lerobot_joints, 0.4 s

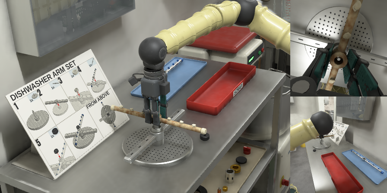R joints 114 10 84 94 -67 -88 -98, 649 190 123, 0 0 -100, -1 -100 0, 32. Torso joints 455. Camera -93 1357 906, 49 -74 -46, -85 -53 -6
{"j1.pos": 114.0, "j2.pos": 10.5, "j3.pos": 84.3, "j4.pos": 93.7, "j5.pos": -66.6, "j6.pos": -87.6, "j7.pos": -98.2, "grip.pos": 29, "t1.pos": 455.1}

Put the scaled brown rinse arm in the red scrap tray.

{"j1.pos": 116.8, "j2.pos": 11.3, "j3.pos": 86.9, "j4.pos": 91.6, "j5.pos": -63.7, "j6.pos": -91.5, "j7.pos": -97.7, "grip.pos": 0, "t1.pos": 455.1}
